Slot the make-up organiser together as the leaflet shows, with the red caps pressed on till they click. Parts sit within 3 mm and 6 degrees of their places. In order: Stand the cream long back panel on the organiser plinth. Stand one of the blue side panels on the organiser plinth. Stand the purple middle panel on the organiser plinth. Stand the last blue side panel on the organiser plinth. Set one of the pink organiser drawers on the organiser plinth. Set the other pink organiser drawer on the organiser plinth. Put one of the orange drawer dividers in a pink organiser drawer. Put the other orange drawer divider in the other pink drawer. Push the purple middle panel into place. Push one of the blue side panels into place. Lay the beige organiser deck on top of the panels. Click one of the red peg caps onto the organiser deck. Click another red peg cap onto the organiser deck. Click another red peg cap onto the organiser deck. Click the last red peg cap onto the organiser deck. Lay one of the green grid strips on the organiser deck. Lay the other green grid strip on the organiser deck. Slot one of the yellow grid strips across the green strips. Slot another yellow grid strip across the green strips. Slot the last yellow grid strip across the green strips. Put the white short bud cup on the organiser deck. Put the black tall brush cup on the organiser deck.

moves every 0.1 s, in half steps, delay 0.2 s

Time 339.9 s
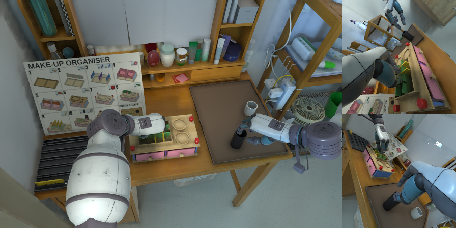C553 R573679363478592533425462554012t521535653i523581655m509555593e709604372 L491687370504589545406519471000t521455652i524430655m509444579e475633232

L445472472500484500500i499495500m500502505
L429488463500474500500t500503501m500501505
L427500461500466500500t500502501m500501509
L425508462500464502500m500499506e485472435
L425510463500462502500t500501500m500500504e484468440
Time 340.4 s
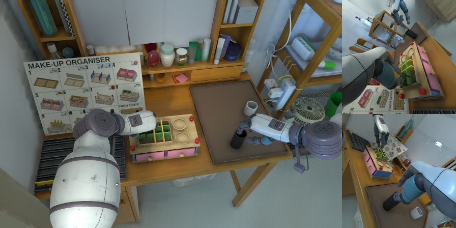C553 R573679363478592533425462554012t521535653i523581655m509555593e709604372 L481680366499589545410519461003t521458652i524425654m509446583e472629225

L426510465500462502500m500500503
L427516463500462500500m500500503
L427516463500462502500
L425516463500462502500m500500503
L426516465500462502500
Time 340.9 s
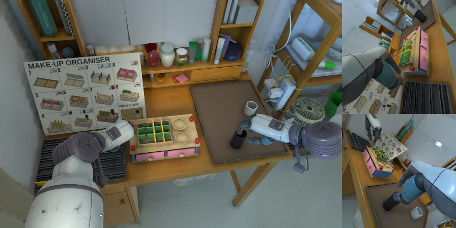C553 R573679363478592533425462554012t521535653i523581655m509555593e709604372 L460682356483590541429518432005t521460653i524424655m509446590e468621209

L427518465500462500500
L427518465500462500500
L426518465498462502500
L426520465498462502500
L426520465498462502500
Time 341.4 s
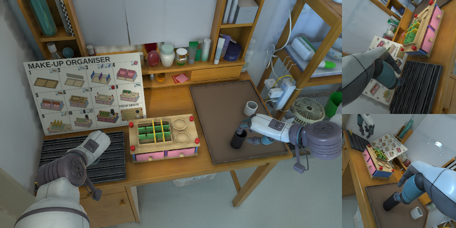C553 R573679363478592533425462554012t521535653i523581655m509555593e709604372 L438687345469590531460517410005t521460653i524424655m509446593e467614199

L426522465498462500500
L426522467498462500500
L426524465498462502500
L426524465498462502500
L430524469498464500500
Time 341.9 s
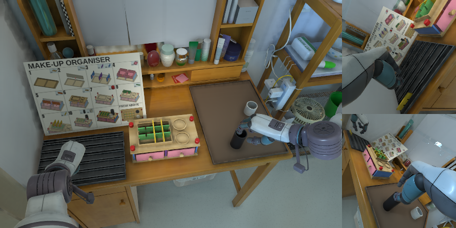C553 R573679363478592533425462554012t521535653i523581655m509555593e709604372 L420692336462590518489515402005t521460653i524424655m509446593e469617197

L437524474498468502500
L452522479498476502500
L469518485498484502500
L485510492498492502500
L495506497
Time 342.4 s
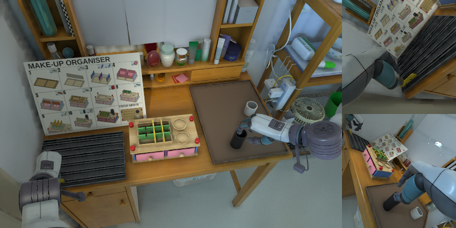C553 R573679363478592533425462554012t521535653i523581655m509555593e709604372 L402698328458591506518515403005t521460653i524424655m509446593e474627199

hold
hold
hold
L500516498500498500500
L499530496
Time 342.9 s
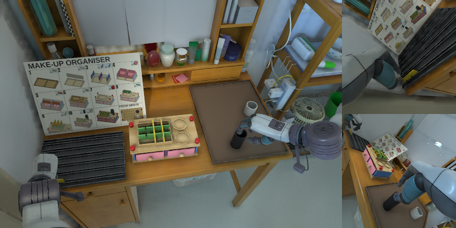C553 R573679363478592533425462554012t521535653i523581655m509555593e709604372 L400699327457590504521514403005t521460653i524424655m509446593e475629199

L500536498
L500528500t500499500
L500518500t500495500i500503500
L500508500
Lt500496500i500504500
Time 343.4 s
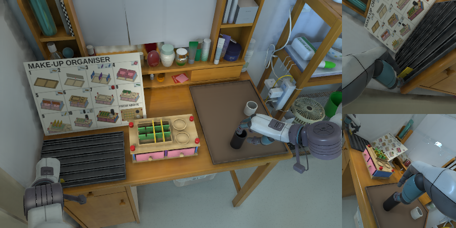C553 R573679363478592533425462554012t521535653i523581655m509555593e709604372 L400706326457590503522514403003t521459653i524424655m509446593e477633201

Lt500496500i500504500
Lt500496500i500504500
Lt500496500i500504500
Lt500496500i500504500
Lt500500499i500501500
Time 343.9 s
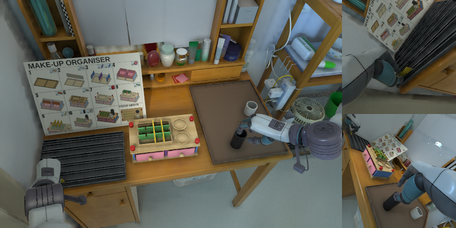C553 R573679363478592533425462554012t521535653i523581655m509555593e709604372 L400706327457590504522514403000t521453653i524430655m509446593e478633201

L500498500t501496498i501505498m500500498
L507482503t501490496i502510496m500501496
L515462508500504500500t502485495i503514494
L537456516500518500500i502513495m500500496
L555462526500532498500m500500496
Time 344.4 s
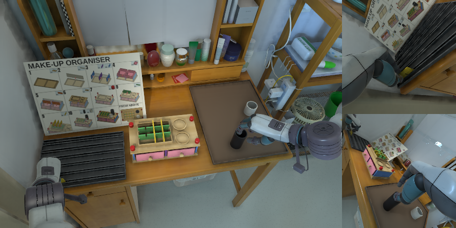C553 R573679363478592533425462554012t521535653i523581655m509555593e709604372 L401704327457590504521514403000t521451652i525432654m509446590e477633201

L564468530500538498500m500500496
L564470530500538500500m500500496
L566472530500538498500m500500496
L566472532500540498500
L566472532500540498500m500500496
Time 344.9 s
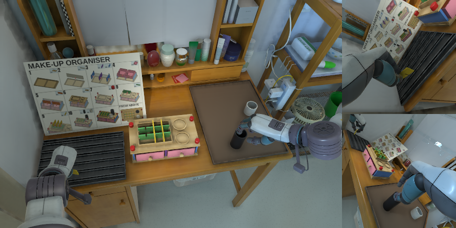C553 R573679363478592533425462554012t521535653i523581655m509555593e709604372 L418694335460590517489514402000t521451652i525432654m509446584e468616197

L566476532500540498500
L566476532500540498500
L566476534500540498500m500498498
L566476534500540498500
L566478534500540498500
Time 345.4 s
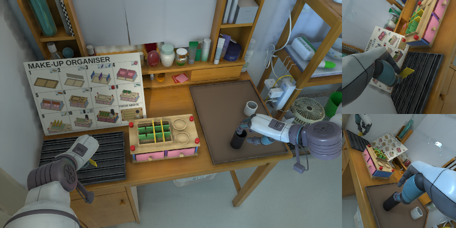C553 R573679363478592533425462554012t521535653i523581655m509555593e709604372 L434687343467590528458513410000t521451652i525432654m509446580e465610200

L565476536500540498500
L565478536500540498500
L567478536500540498500
L567480536500540500500
L567482536498540500500
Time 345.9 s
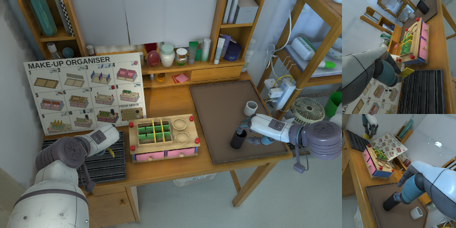C553 R573679363478592533425462554012t521535653i523581655m509555593e709604372 L452681353480590538429514431000t521451652i525432654m509444579e466616208

L567484538498540498500
L567484540500540498500
L567486538500540500500
L562490534498536500500
L556496531498532500500
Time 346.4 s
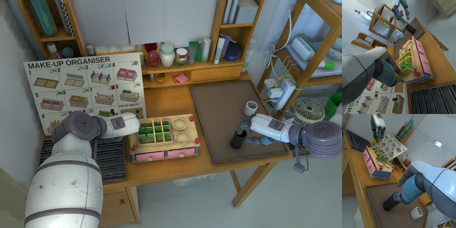C553 R573679363478592533425462554012t521535653i523581655m509555593e709604372 L472676363496590543408514464000t521451652i525432654m509444579e469624225

L545504525498522498500
L531510517500512498500
L515510508e502500512
L505504503500500500500e499496504
hold
